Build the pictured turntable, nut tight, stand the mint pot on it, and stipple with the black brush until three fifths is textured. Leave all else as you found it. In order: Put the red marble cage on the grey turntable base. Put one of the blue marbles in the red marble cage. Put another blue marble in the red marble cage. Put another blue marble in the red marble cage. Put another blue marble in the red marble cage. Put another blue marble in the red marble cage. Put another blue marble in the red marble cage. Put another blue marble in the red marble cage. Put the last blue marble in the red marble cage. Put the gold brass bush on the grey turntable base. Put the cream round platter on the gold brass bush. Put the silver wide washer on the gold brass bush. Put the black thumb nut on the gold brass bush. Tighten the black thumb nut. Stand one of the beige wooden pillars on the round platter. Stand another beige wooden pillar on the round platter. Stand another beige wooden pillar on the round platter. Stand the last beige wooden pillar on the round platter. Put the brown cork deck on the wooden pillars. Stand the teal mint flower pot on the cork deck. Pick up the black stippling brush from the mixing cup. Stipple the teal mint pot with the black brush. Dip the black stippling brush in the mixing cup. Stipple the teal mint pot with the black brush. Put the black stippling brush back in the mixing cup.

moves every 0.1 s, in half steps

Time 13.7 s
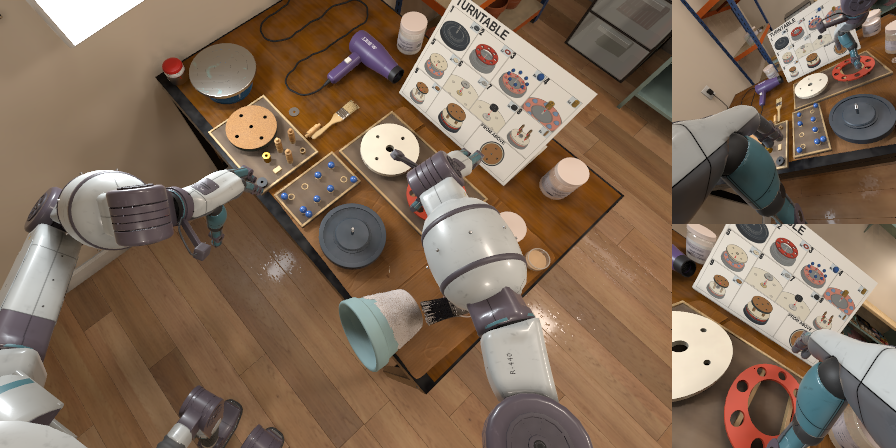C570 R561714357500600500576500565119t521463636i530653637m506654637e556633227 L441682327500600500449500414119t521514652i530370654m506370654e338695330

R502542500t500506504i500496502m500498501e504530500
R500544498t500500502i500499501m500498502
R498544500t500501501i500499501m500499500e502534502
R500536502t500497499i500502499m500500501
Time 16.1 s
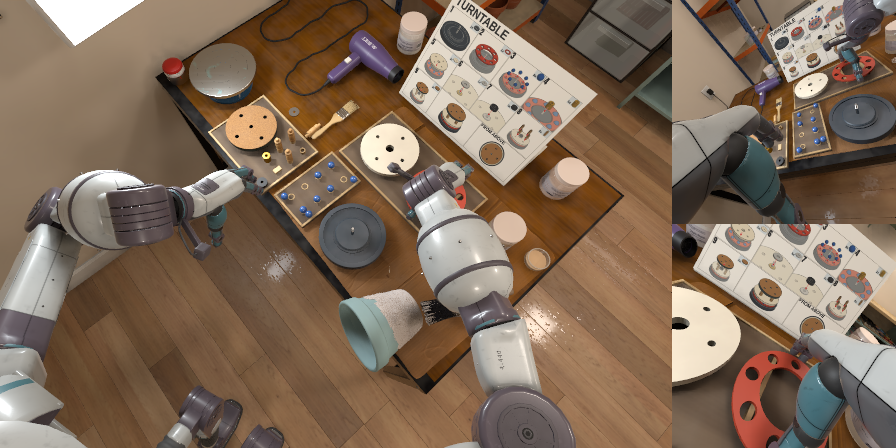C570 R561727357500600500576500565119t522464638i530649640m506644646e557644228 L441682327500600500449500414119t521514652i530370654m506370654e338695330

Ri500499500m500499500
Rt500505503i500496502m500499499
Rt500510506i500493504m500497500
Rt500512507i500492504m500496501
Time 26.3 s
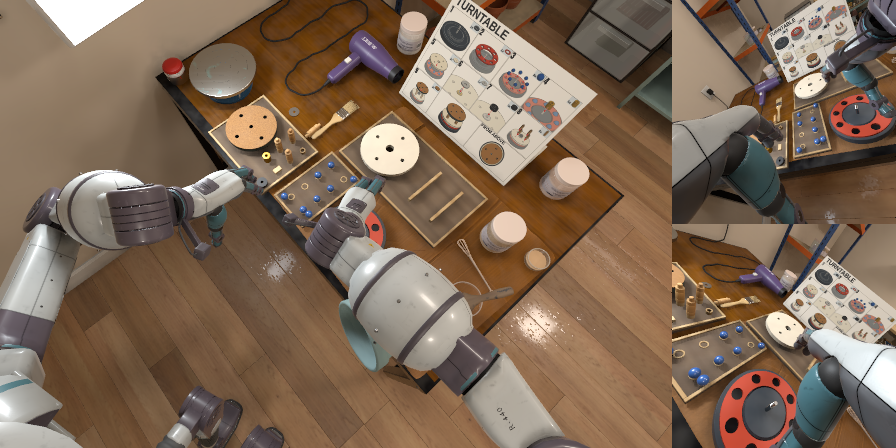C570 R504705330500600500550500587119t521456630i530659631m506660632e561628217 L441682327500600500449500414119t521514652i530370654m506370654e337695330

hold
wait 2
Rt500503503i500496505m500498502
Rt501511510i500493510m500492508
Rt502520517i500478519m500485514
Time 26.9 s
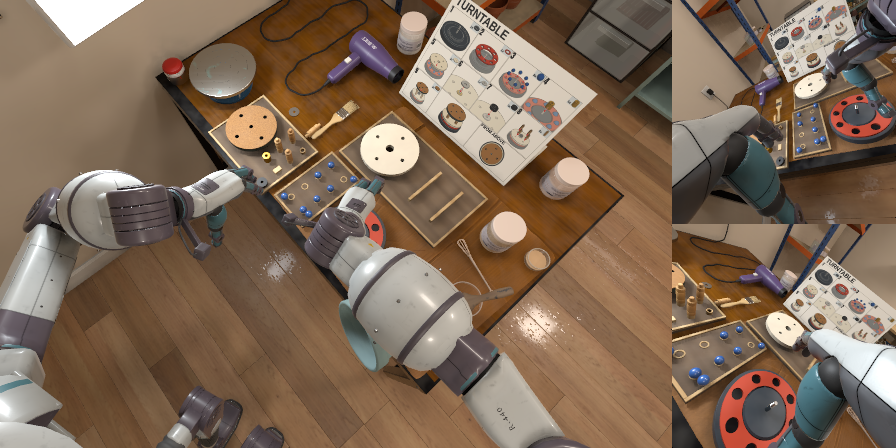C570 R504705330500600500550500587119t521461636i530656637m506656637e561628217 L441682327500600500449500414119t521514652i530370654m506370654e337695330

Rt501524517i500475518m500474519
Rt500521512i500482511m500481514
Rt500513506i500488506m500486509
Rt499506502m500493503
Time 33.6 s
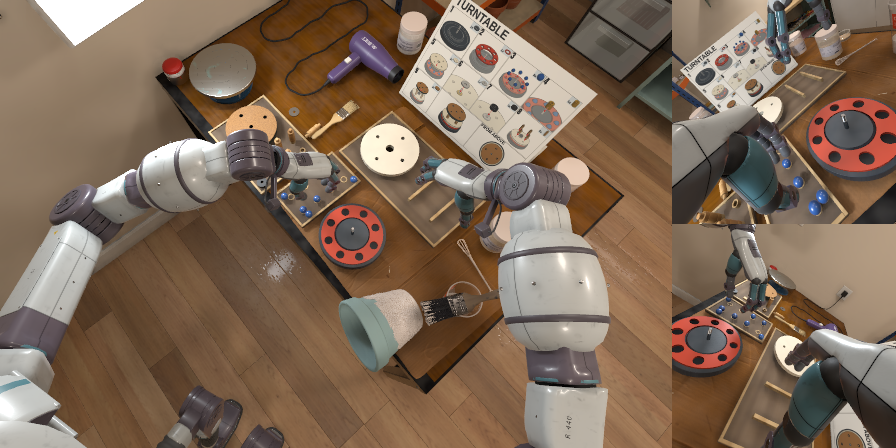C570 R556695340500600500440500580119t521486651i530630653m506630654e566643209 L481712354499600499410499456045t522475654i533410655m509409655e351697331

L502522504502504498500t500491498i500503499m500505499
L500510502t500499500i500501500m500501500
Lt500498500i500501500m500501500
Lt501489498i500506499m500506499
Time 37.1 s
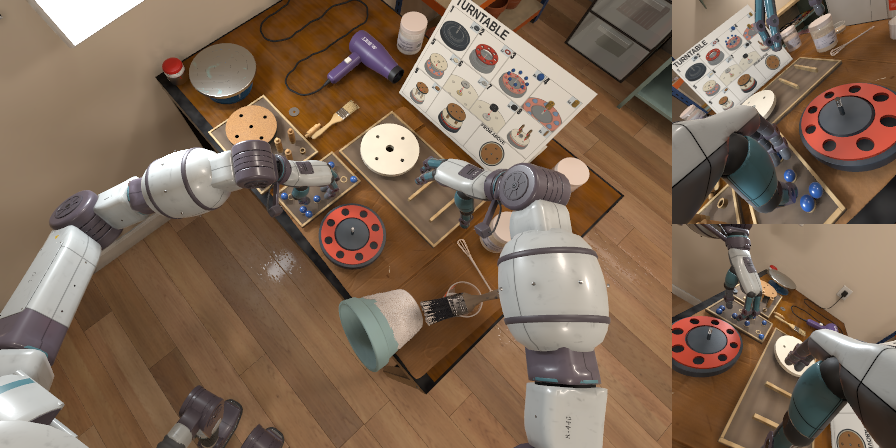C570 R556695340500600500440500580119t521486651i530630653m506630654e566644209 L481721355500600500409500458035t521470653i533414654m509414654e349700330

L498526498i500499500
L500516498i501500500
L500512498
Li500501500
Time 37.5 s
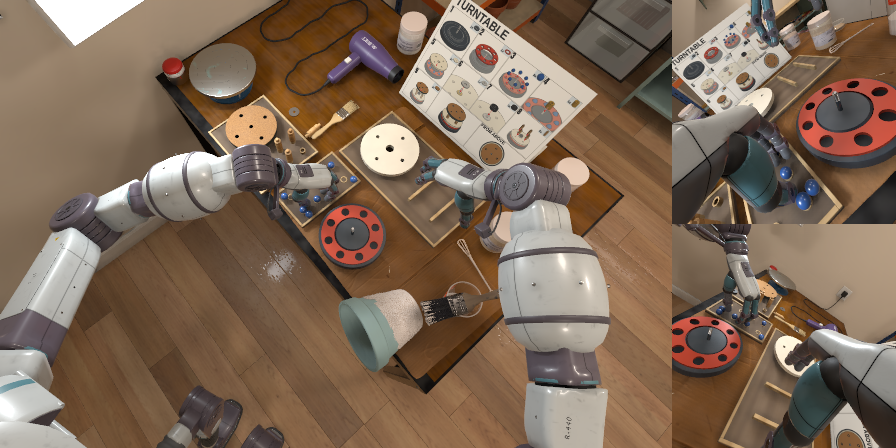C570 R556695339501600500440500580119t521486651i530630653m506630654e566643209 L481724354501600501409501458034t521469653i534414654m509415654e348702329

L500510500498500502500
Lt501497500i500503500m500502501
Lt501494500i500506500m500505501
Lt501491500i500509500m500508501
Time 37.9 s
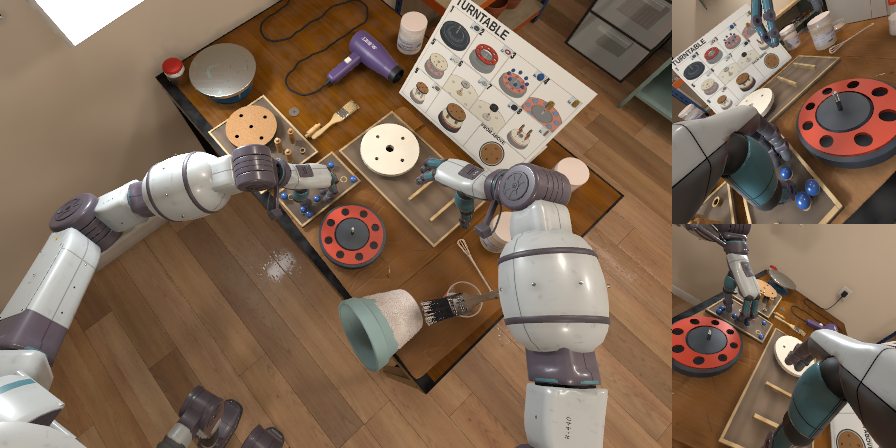C570 R556695339500600500440500580119t521486651i530630653m506630654e566643209 L481724355501600501409501458029t521467653i534417654m509417654e348702329

Lt500499500i500501500m500501500
Lt500496499i500502499m500502499
Lt500492498i499504499m500502499
Lt501490498m500504499
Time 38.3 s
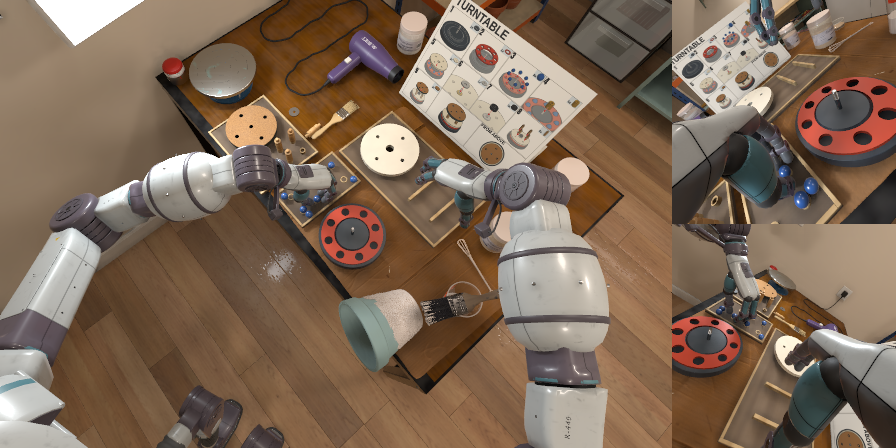C570 R556695340500600500440500580119t521486651i530630653m506630654e566643209 L481725354500600500409501458015t522459652i533423654m509423653e348702329

hold
hold
Li500501500m500502500
hold
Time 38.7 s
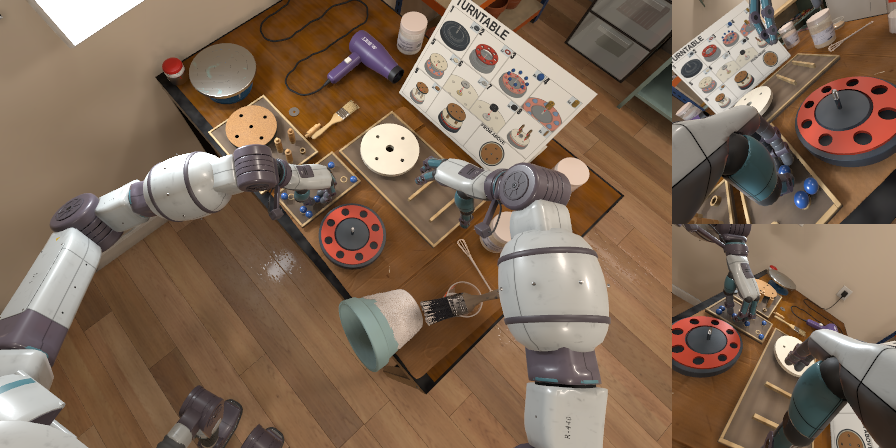C570 R556695340500600500440500580119t521486651i530630653m506630654e566643209 L481725354500600500409500458011t522456652i533425654m509424653e348702329

Lt499496499i500502499
Lm500503499
Li500502500
Lt500496499i500501500
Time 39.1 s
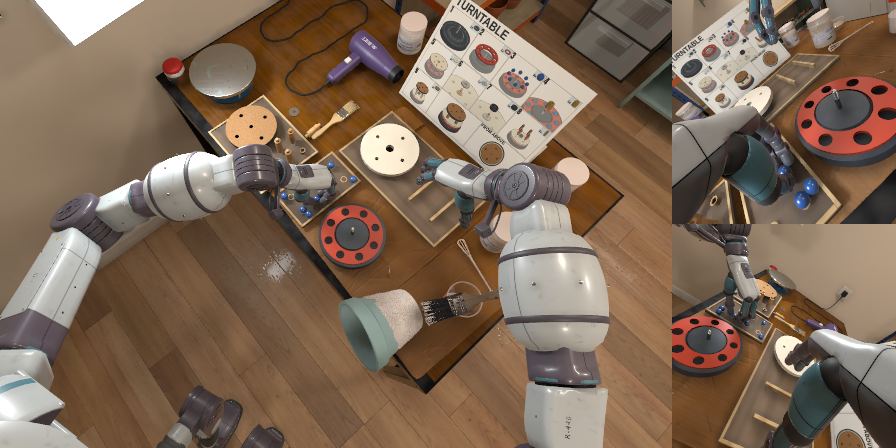C570 R556695340500600500440500580119t521486651i530630653m506630654e566643209 L481725354500600500409500458010t522456652i533426653m509425653e348702329

hold
hold
L500494500
L500486500
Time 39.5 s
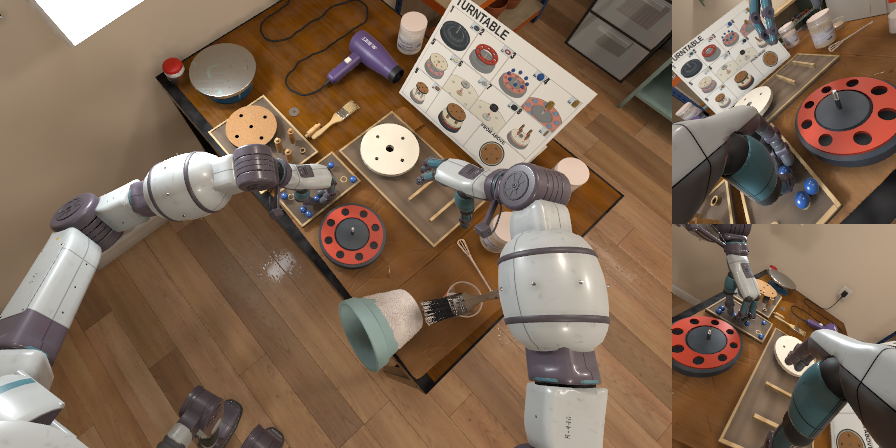C570 R556695340500600500440500580119t521486651i530630653m506630654e566643209 L481725354500600500409500458010t522456652i533427653m509425653e348702329

L500474502
L500468500
L504460494
L510460484
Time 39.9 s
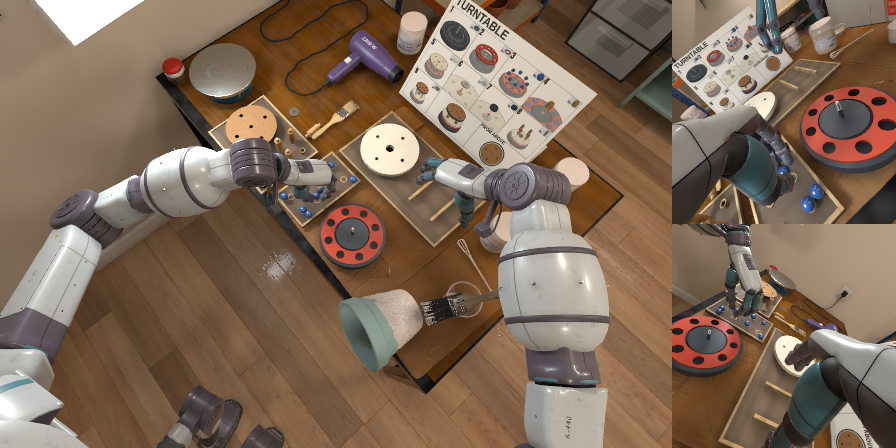C570 R556695340500600500440500580119t521486651i530630653m506630654e566643209 L481719354500600500409500458010t522456652i533427653m509425653e349700330

L517470468m500504499
L523486453
L527496445
L527498445t500497499m500503499
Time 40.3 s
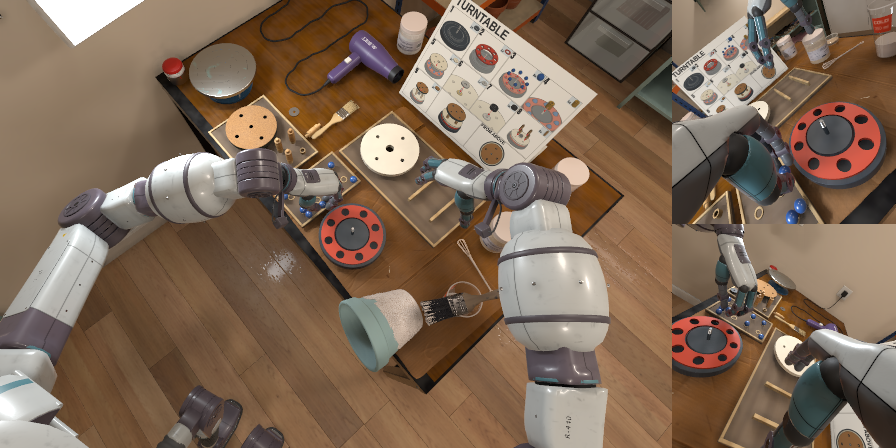C570 R556695340500600500440500580119t521486651i530630653m506630654e566643209 L486715344500600500409500458010t522456652i533427653m509425654e354700331

L525500451t500498500i500500501m500502499e524502499
L523500455
L517506468
L512514480t500497499i500502499m500501500
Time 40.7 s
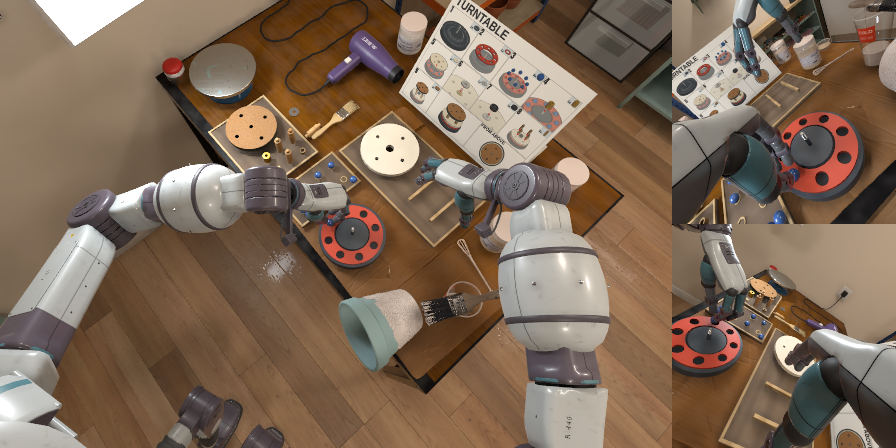C570 R556695340500600500440500580119t521486651i530630653m506630654e566643209 L489715337500600500409500458007t522455652i533426654m509427653e358701330

L506516492t500497499m500502500
L502512496t499504501i501499500m500497501
Lt499502501i500500501m500499501
Lt500499500i500501500m499500500
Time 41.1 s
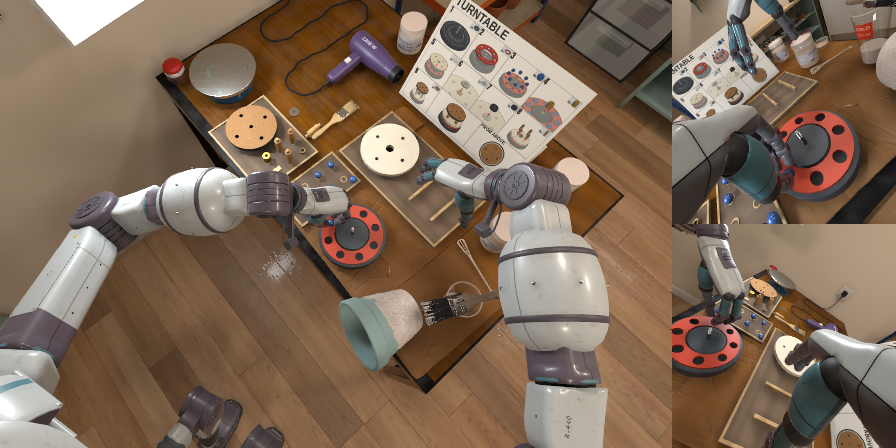C570 R556695340500600500440500580119t521486651i530630653m506630654e566643209 L490718336500600500409500458009t522456652i533427654m509425654e358702330

Lt501494498i499503499m500503499
Lt500503501i500498500m500500501
hold
Li501497501
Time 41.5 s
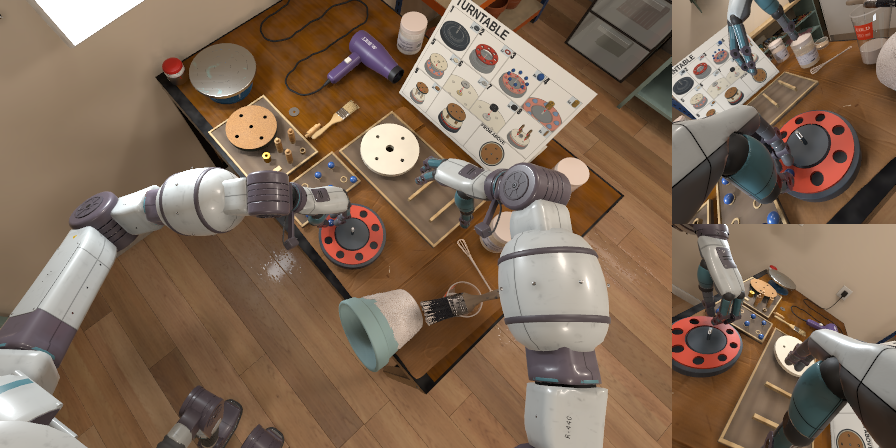C570 R556695340500600500440500580119t521486651i530630653m506630654e566643209 L490718336500600500409500458010t522457653i533426654m509426655e358702330

Lm500499500
L500500504t500502501i500499501m500499500
L500498510t500502500i500499500
L500498518t500503500i500498500m500498500
L501498528m500498500
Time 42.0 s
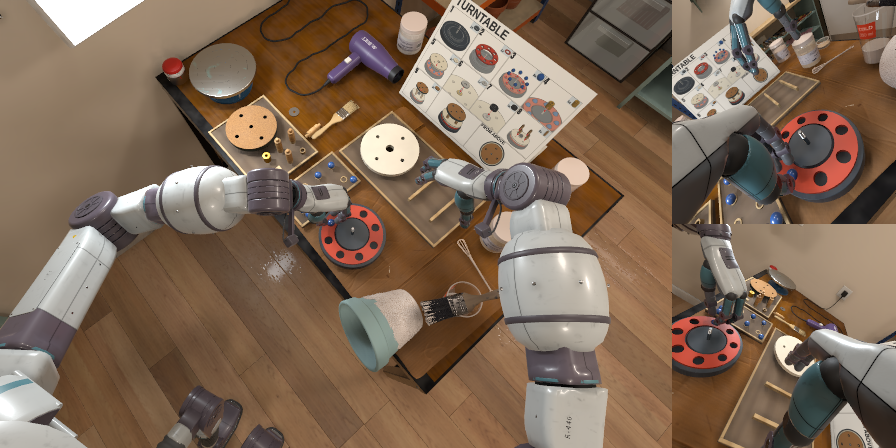C570 R556695340500600500440500580119t521486651i530630653m506630654e566643209 L490717338500600500409500458014t521459653i534425655m509425655e358702330

L501498536t500502500i500498500m500498500
L501496546t500503500i500497500m500497500
L501494552m500497500
L499494556t500504500i500496500m500495500
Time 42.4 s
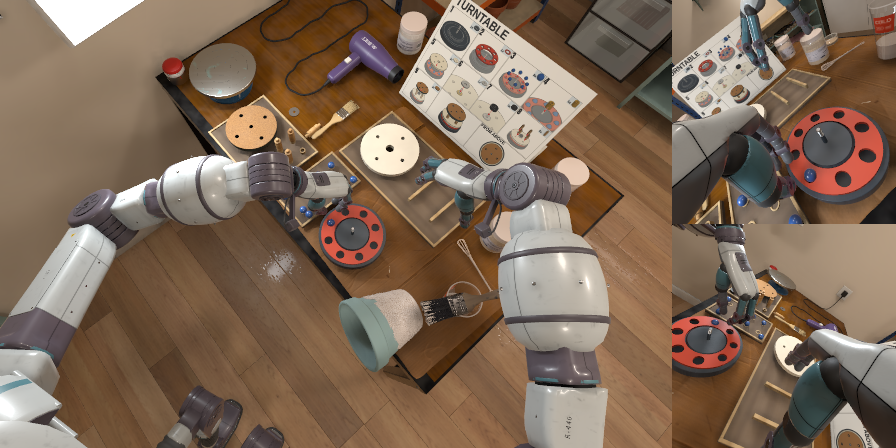C570 R556695340500600500440500580119t521486651i530630653m506630654e566643209 L490716346500600500409500458020t521463653i534422655m509422655e359700331

L499494558t500502500i500498500m500498500
L499494558t500505500i500495500m500495500
L499496554t500502500i500498500m500498500e502484508
L499504546t500505500i500495500m500496500
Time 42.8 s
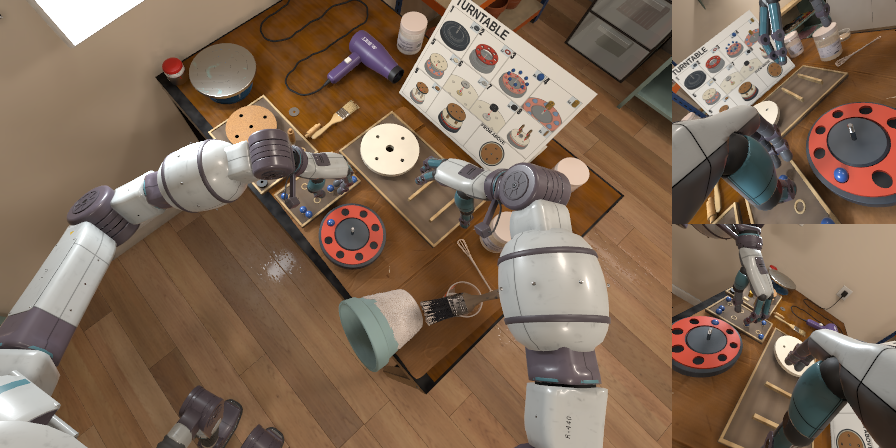C570 R556695340501600500440500580119t521486651i530630653m506630654e566643209 L490715358500600499409499458029t521467653i534417655m509417655e360698332

L499514534i500497500
L500524518
L500526506m500499500
L500522500
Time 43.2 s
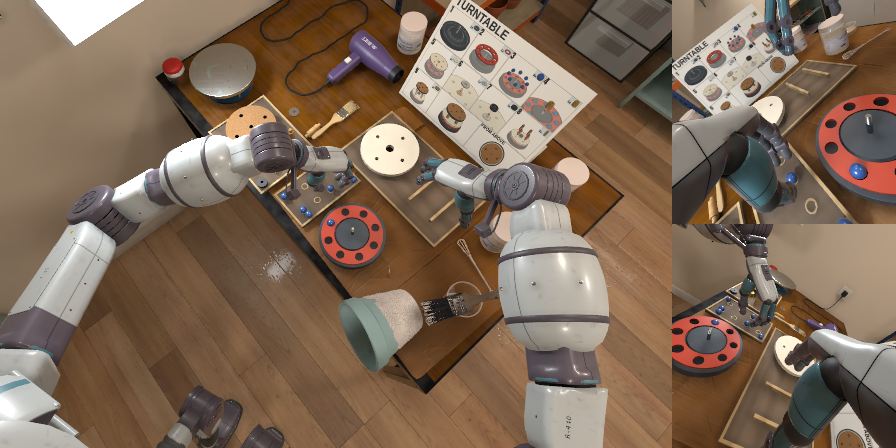C570 R556695340500600500440500580119t521486651i530630653m506630654e566643209 L490719362500600500409500458034t521470653i534415655m509415655e359698332

L500512500
hold
hold
L500500500
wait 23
L500502500
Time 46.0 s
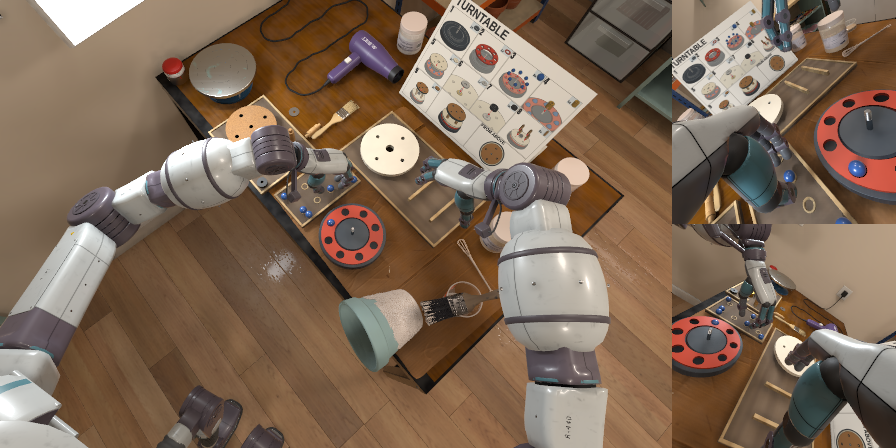C570 R556695340500600500440500580119t521486651i530630653m506630654e566643209 L490721362500600500409500458035t521470653i534414655m509415655e359699331

L500504500t501500500
L498508500t500499500i500501500
L498512500m500501500
L498514500t500496500m500502500
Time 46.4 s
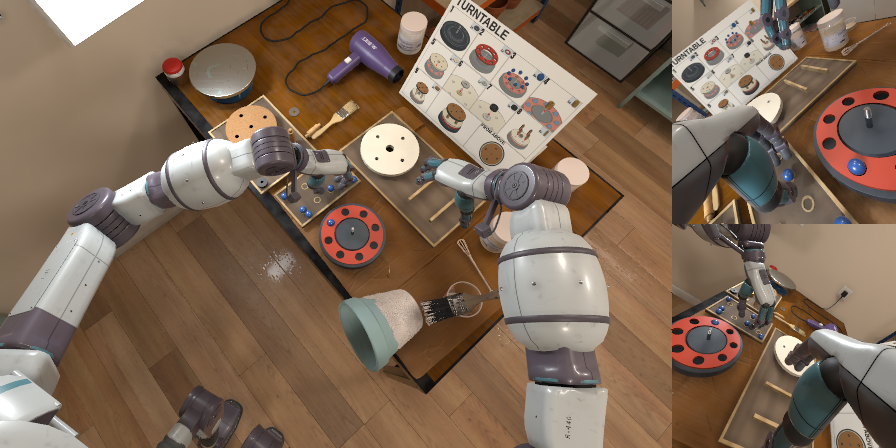C570 R556695340500600500440500580119t521486651i530630653m506630654e566643209 L490722362500600500409500458034t521469653i534415655m509415655e359700331

L500516500t500499500i500501500m500501500
L500514500t500498500i500501500m500501500
L500512500t500501500
L500508500
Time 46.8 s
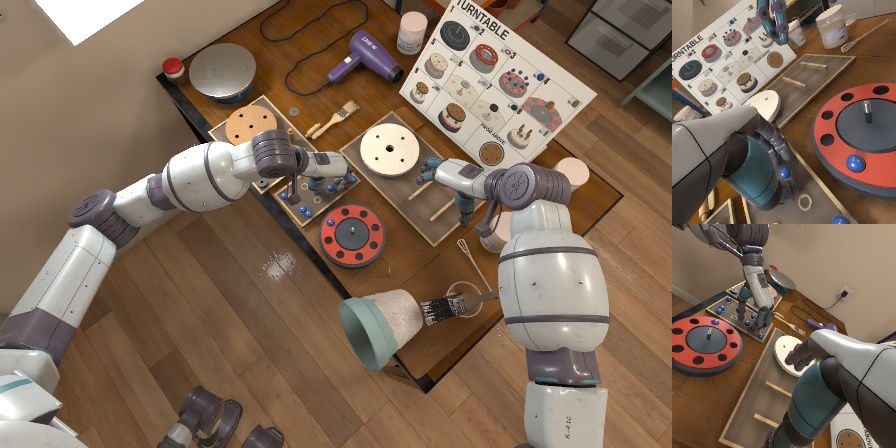C570 R556695340500600500440500580119t521486651i530630653m506630654e566643209 L490725362500600500409500458030t521467653i534416654m509416655e358701330

L500506500
L500504498
Lt500499500i500501500m500502500
Lt500496500i500505500m500505500
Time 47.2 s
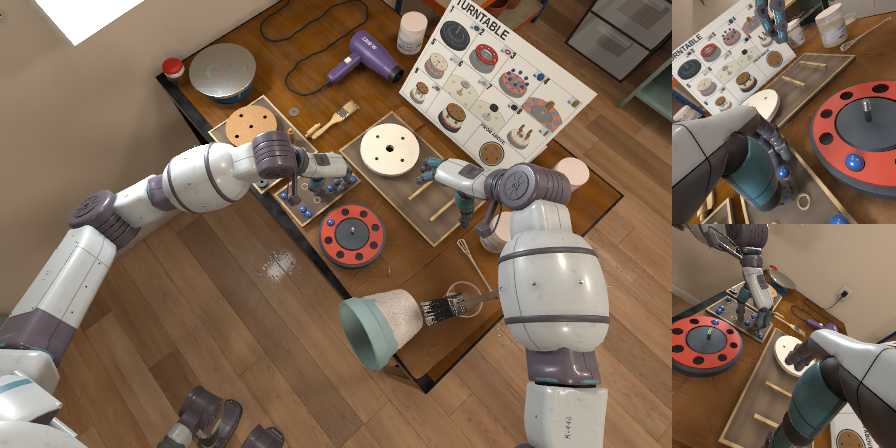C570 R556695340500600500440500580119t521486651i530630653m506630654e566643209 L490726362500600500409500458030t521468653i534416654m509417655e358701330

Lm500505500
Lt501496500i500505500m500505500
Lt500495500i500505500m500505500
L500502502i500505500m500505500
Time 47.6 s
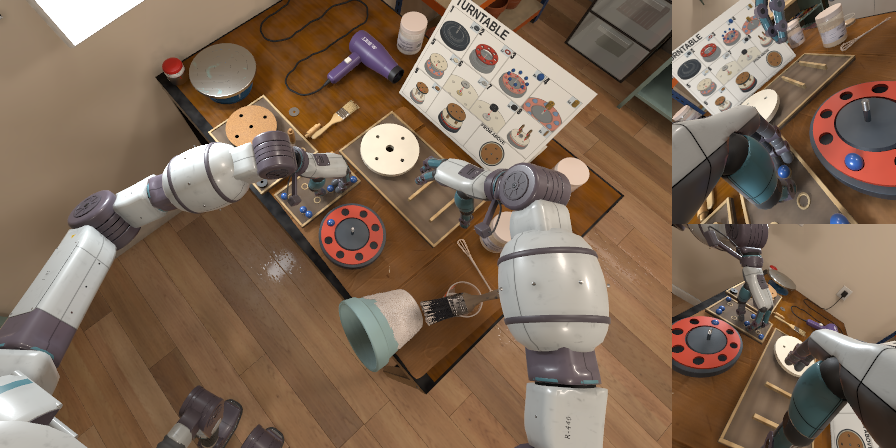C570 R556695340500600500440500580119t521486651i530630653m506630654e566643209 L490726362500600500409500458023t521465653i534421655m509422655e358701330

Lt500495500i500505500m500505500
Lt500495500i500505500m500500499
Lt500495500i500505500m500498500
Lt500499500i500505500
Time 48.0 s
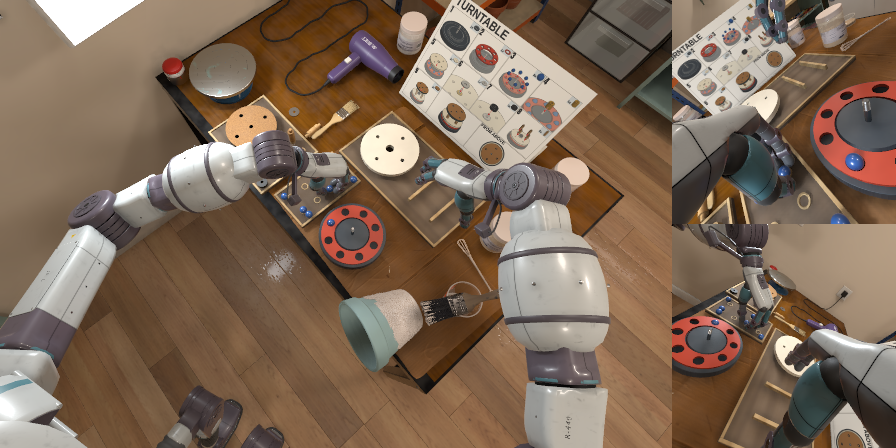C570 R556695340500600500440500580119t521486651i530630653m506630654e566643209 L490725362500600500409500458014t521461654i534428655m509425654e358701330

Lt500497499i500501499m500501500
L500502500t501494498i499501499m500503499
L500498500
L500496500
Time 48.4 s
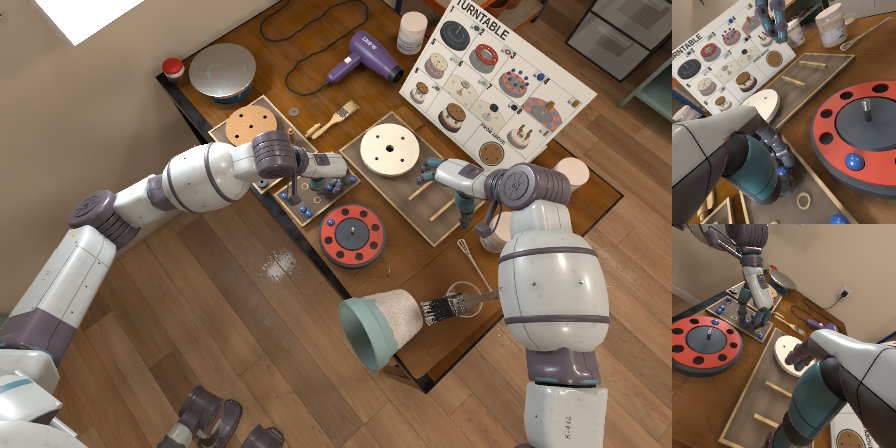C570 R556695340500600500440500580119t521486651i530630653m506630654e566643209 L490726362500600500409500458011t522459653i533429654m509425654e358701330

L502492500i500502500
L500492500t500496499
L500492500
L500494500
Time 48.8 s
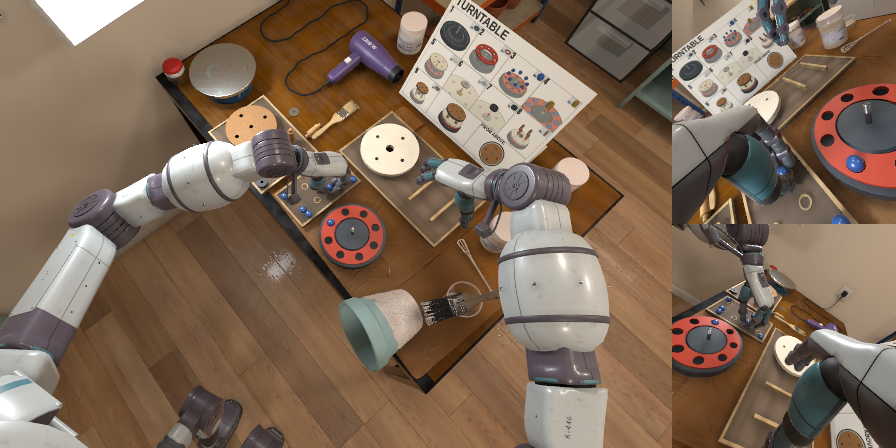C570 R556695340500600500440500580119t521486651i530630653m506630654e566643209 L490724362500600500409500458011t522459653i534429655m509425654e358701330

L500496500
hold
L500498500
hold
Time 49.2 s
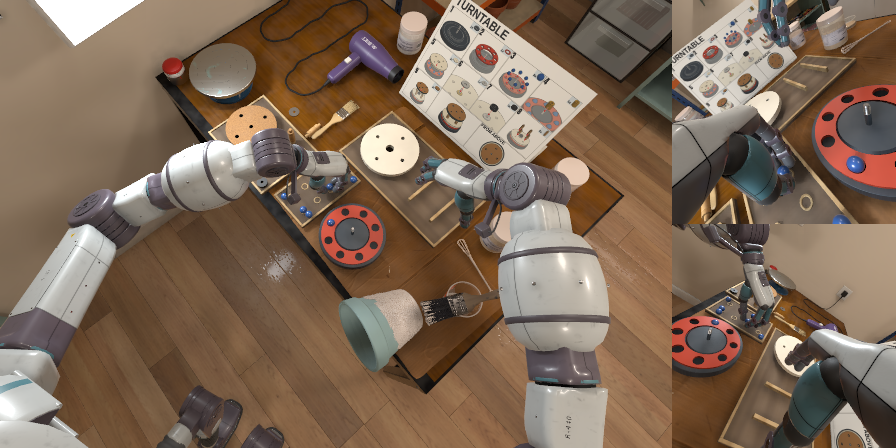C570 R556695340500600500440500580119t521486651i530630653m506630654e566643209 L490724362500600500409500458011t522459653i534430655m509425654e358701330

hold
hold
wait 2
L500494500
L500484500
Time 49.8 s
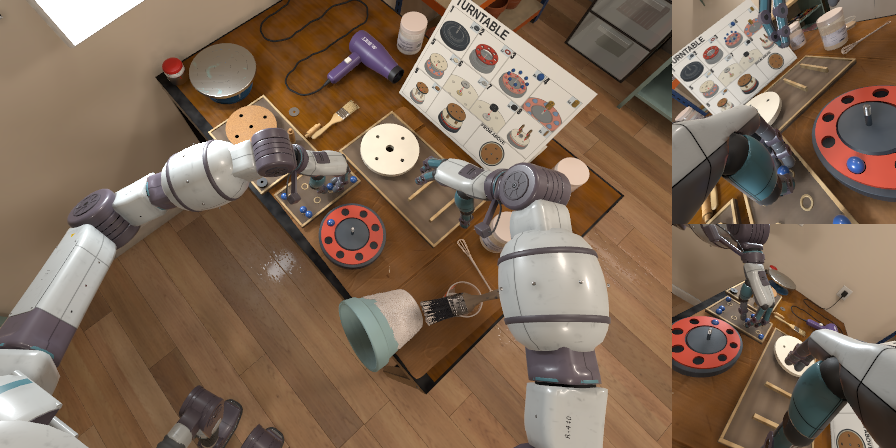C570 R556695340500600500440500580119t521486651i530630653m506630654e566643209 L490723362500600500409500458011t522459653i534430655m509425654e359700331

L500474500
L502468496
L510472482
L519478468e516490504
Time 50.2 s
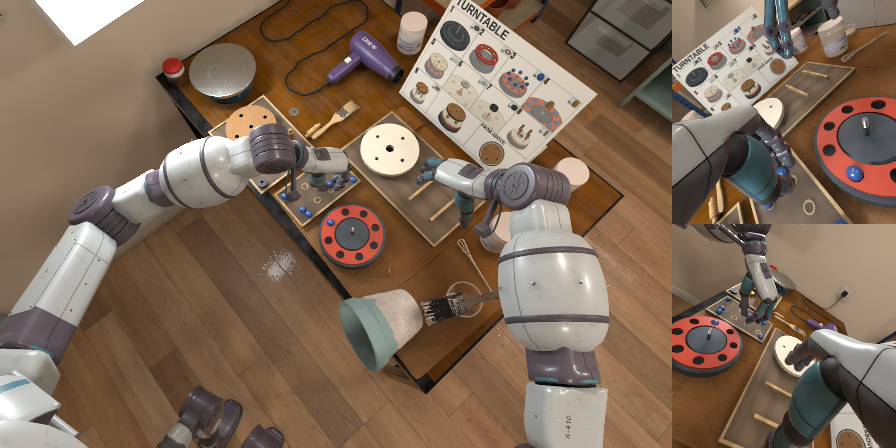C570 R556695340500600500440500580119t521486651i530630653m506630654e566643209 L490717361500600500409500458011t522459653i534430655m509425654e360698331

L529490453
L533496447
L531504447
L529502451
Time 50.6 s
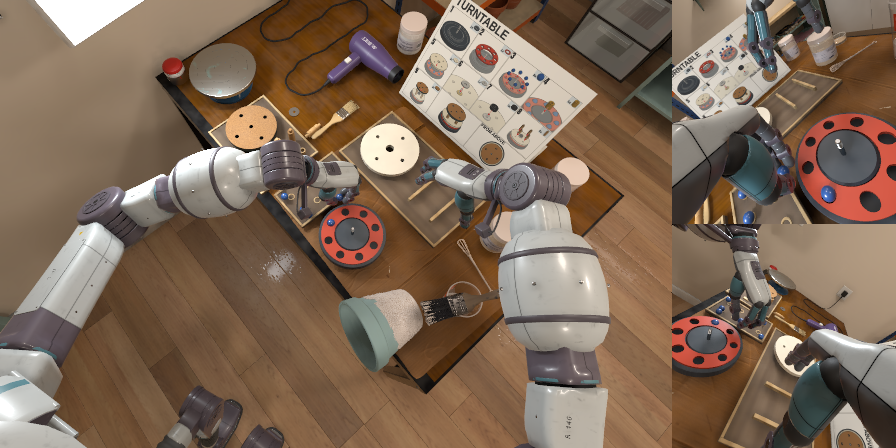C570 R556695340500600500440500580119t521486651i530630653m506630654e566643209 L497716350500600500409500458011t522459653i534430655m509425654e365699331

L523502457
L517506466
L511512478
L506518490
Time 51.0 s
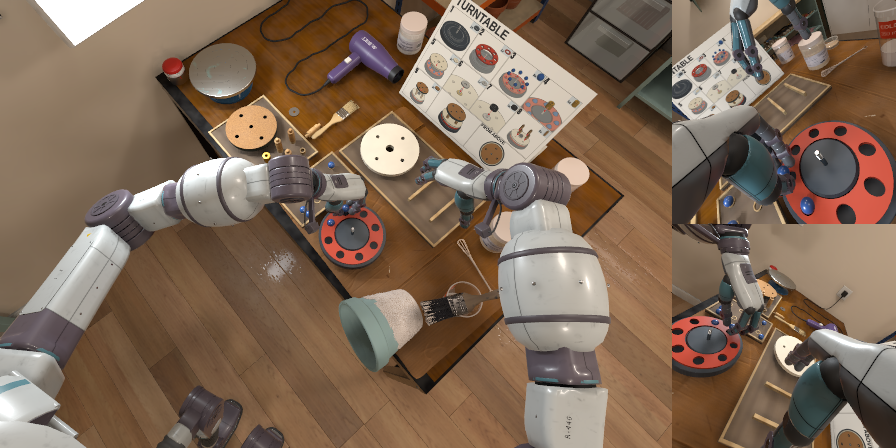C570 R556695340500600500440500580119t521486651i530630653m506630654e566643209 L500718344500600500409500458011t522459653i534430655m509425654e368701330

L502516498t499496499m500503499
L500510500
hold
hold
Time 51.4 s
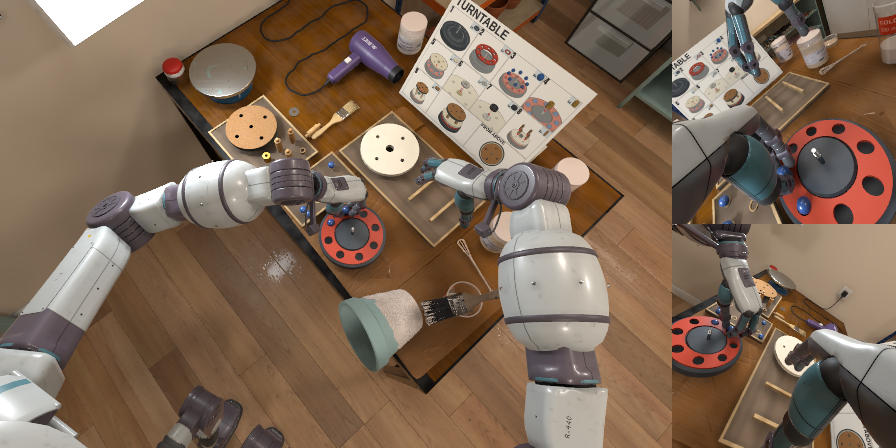C570 R556695340500600500440500580119t521486651i530630653m506630654e566643209 L501720344500600500409500458011t521459653i534430655m509425655e368702330

hold
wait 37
Lt501496499m499504498
hold
hold
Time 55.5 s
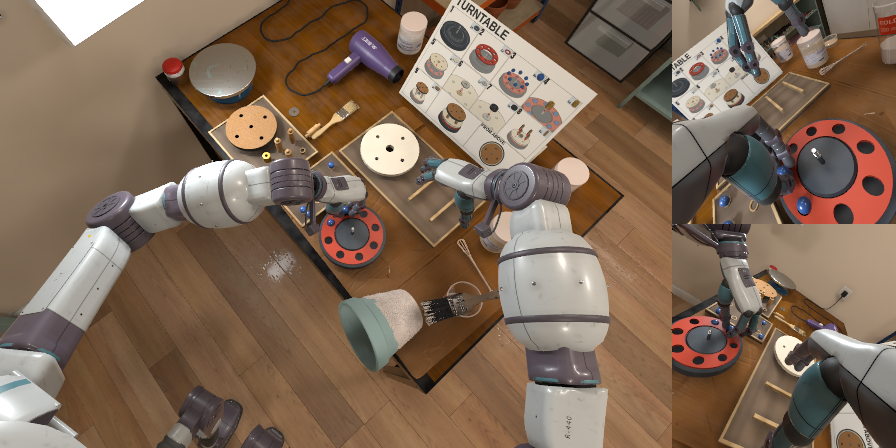C570 R556695340500600500440500580119t521486651i530630653m506630654e566643209 L501720344500600500409500458011t522459653i534430655m509425654e368702330

hold
hold
hold
L498502500
L496502500t500497499m500502499
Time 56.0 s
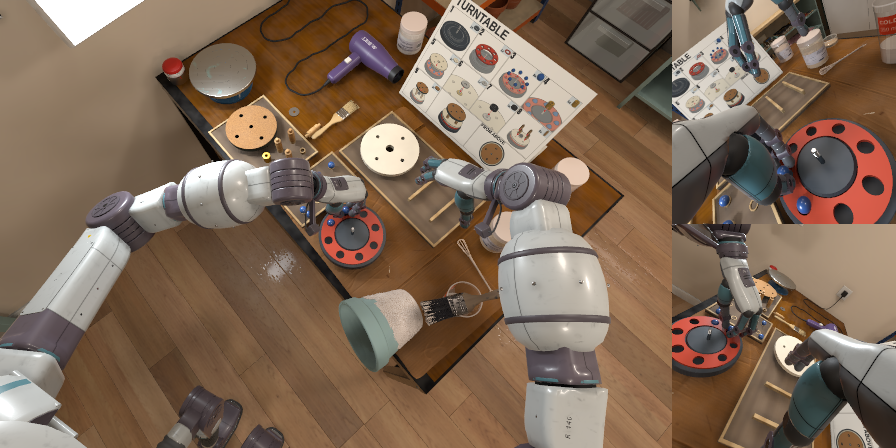C570 R556695340500600500440500580119t521486651i530630653m506630654e566643209 L500720344500600500409500458011t522459653i534430655m508425654e368702330

L496502500t500499500i500501500m500501500
Lt500501500i500499500m500499500
hold
Lt500501500i500498500m500499500
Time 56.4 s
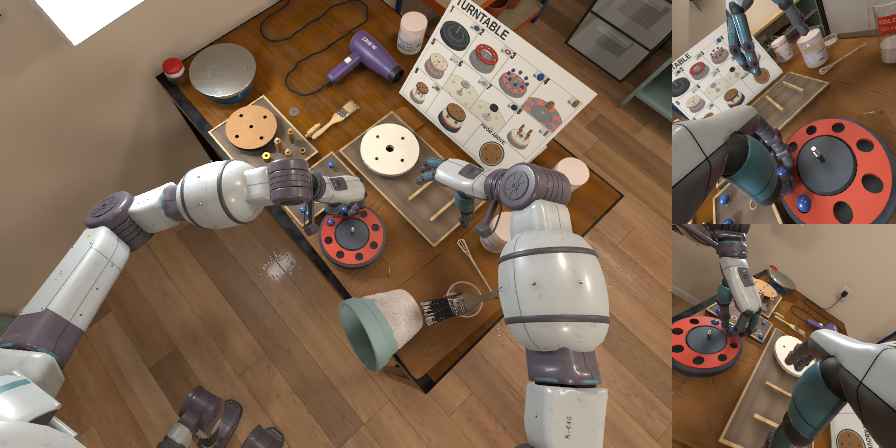C570 R556695340500600500440500580119t521486651i530630653m506630654e566643209 L500720344500600500409500458012t522460653i534429655m508424654e368702330

Lt500502500i500498500m500499500
Lt500504500i500496500m500497500
Lt500508500i500490500m500492500
Lt500510500i500486500
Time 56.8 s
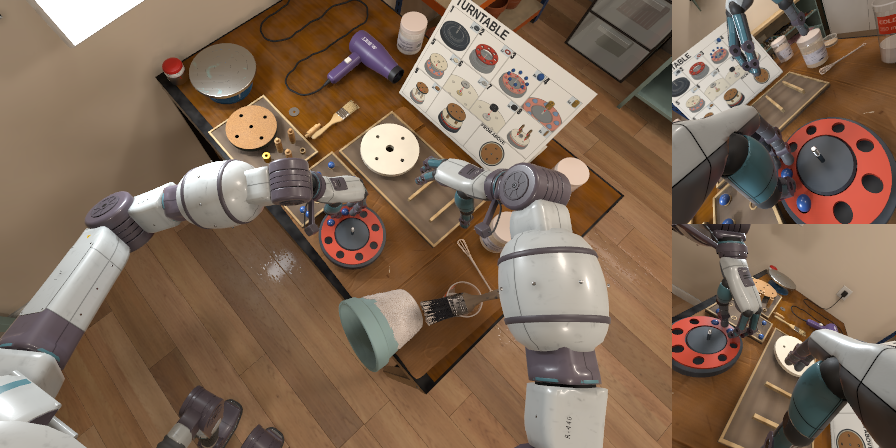C570 R556695340500600500440500580119t521486651i530630653m506630654e566643209 L500720344500600500409500458019t522463653i534425654m508421654e368702330

Lt500510500i500486499m500496500
Lt500507500i500490499
Li500496500
Li500503501
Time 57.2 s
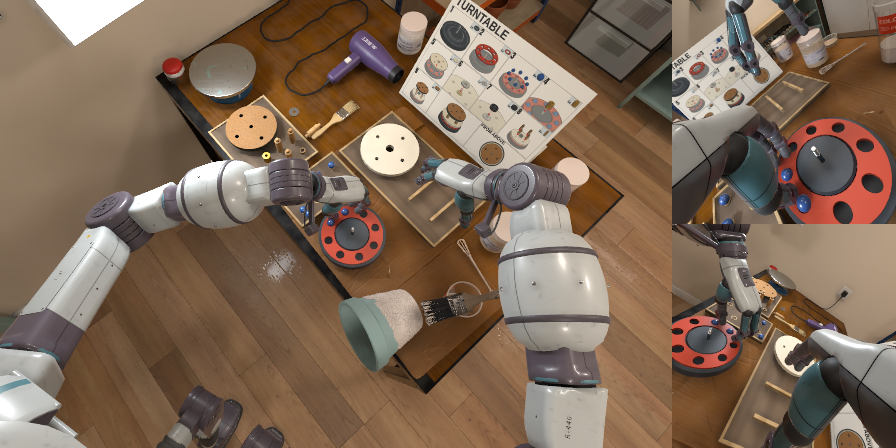C570 R556695340500600500440500580119t521486651i530630653m506630654e566643209 L500720344500600500409500458037t522472653i534411654m508417654e368702330

Lt500501501i500505501
Li500499500
Lt500495500i500501500
Lt500499500
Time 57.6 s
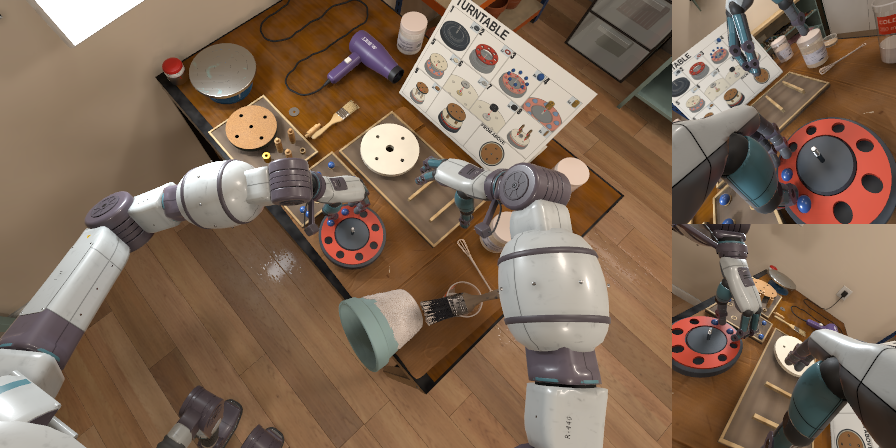C570 R556695340500600500440500580119t521486651i530630653m506630654e566643209 L500720344500600500409500458036t521471653i534413654m508417654e368702330

Lt500495499i500504500m500501500
Lt500495499i500504500m500502500
hold
hold
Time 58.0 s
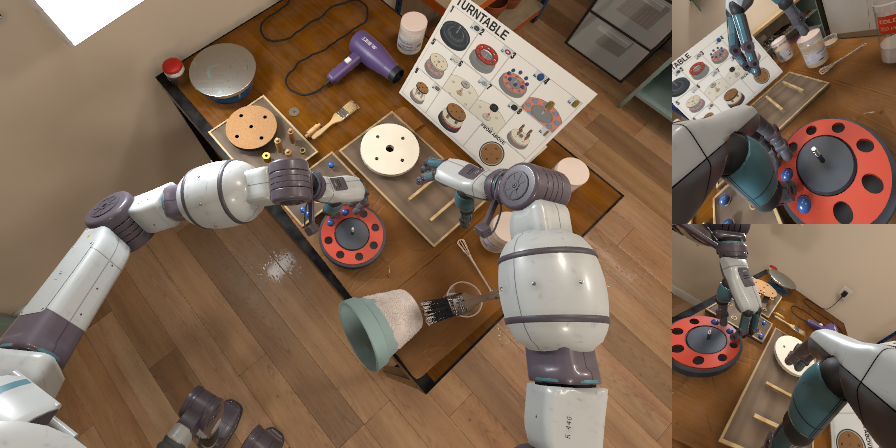C570 R556695340500600500440500580119t521486651i530630653m506630654e566643209 L500720344500600500409500458028t522467652i534417655m508418654e368702330

Lt500498500i500502500
Lt500501501i500499500m501498500
hold
Li500499500
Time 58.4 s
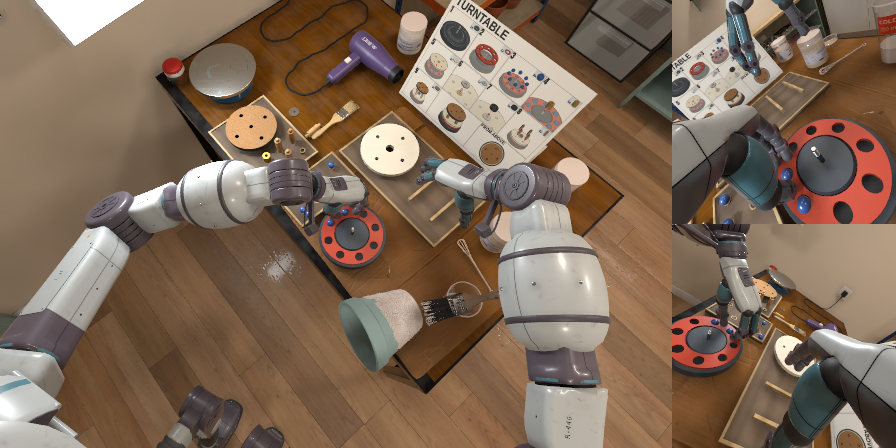C570 R556695340500600500440500580119t521486651i530630653m506630654e566643209 L500720344500600500409500458029t522466653i534417655m509417654e368702330

hold
L500500500t500502500
L500492500
L498482502t500503500i500499500m500499500e498486508
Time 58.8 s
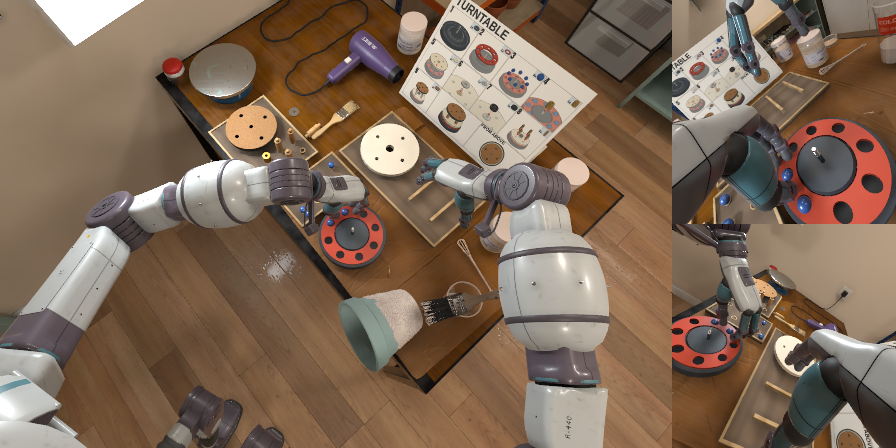C570 R556695340500600500440500580119t521486651i530630653m506630654e566643209 L500719344500600500409500458030t521468653i534417655m509417654e368702330

L494472508
L488472518t500501500
L481482532
L471494547i500499500
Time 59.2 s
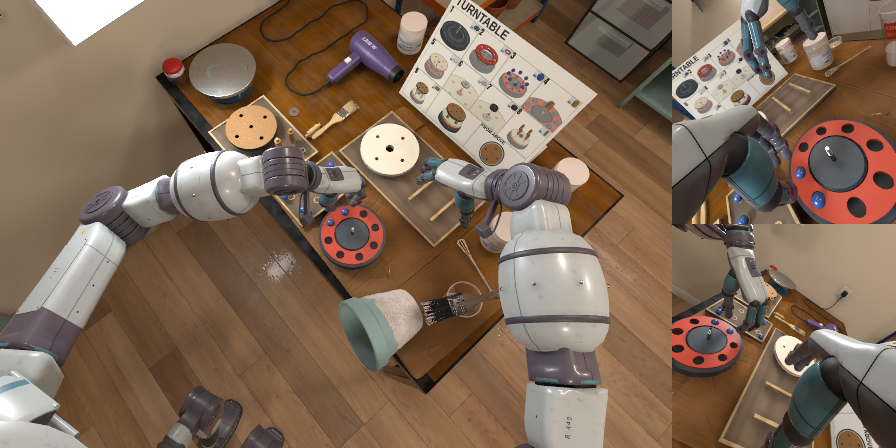C570 R556695340500600500440500580119t521486651i530630653m506630654e566643209 L498715347500600500409500458033t521469653i534416655m509416654e366699331

L463502557
L461502561
L459500561
L459500561m500499500
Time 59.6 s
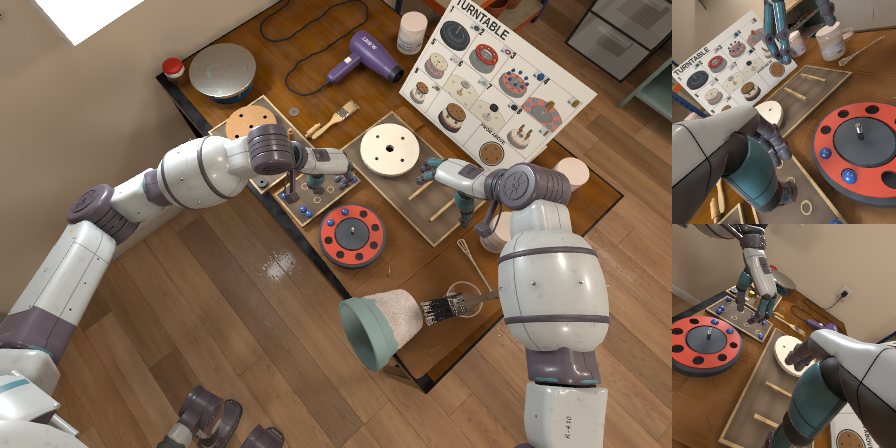C570 R556695340500600500440500580119t521486651i530630653m506630654e566643209 L489715360500600500409500458033t521469653i534415655m509416654e360697332

L459502561
L461506559e470488503
L467516553
L477528539
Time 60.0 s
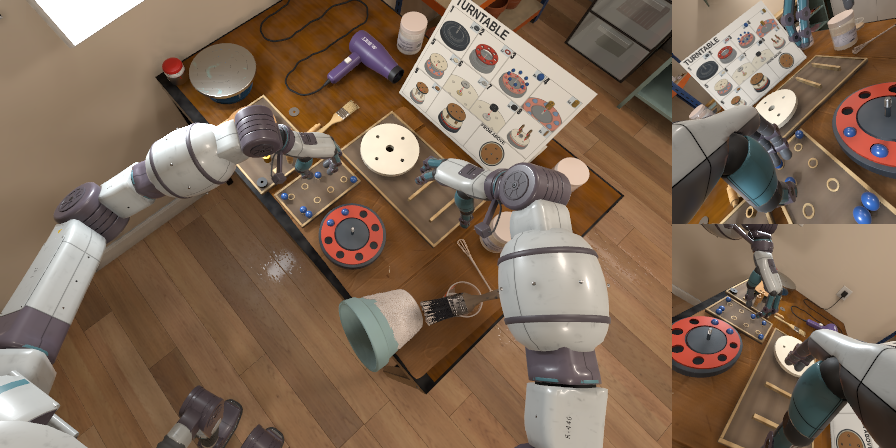C570 R556695340500600500440500580119t521486651i530630653m506630654e566643209 L482717371500600500409500458033t521469653i534415655m509415654e354695332

L488536520t500499500i500501500m500501500
L496538506t500499500m499500500
L500534500t500496500i500502500m499501500
L500528498t499500500i499500500
